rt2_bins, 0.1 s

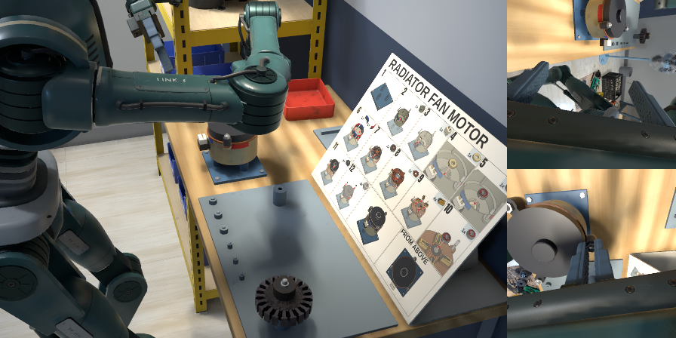R 456 29 120, 1 1 -100, 99 15 1, 9. L 289 247 178, 19 -79 -59, -24 -62 75, 110. Base. Camera 139 -965 711, 24 78 -57, 96 -29 1

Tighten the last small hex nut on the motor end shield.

0 128 128 128 128 128 128 239 128 128 128 128 128 128 0 128 128 128
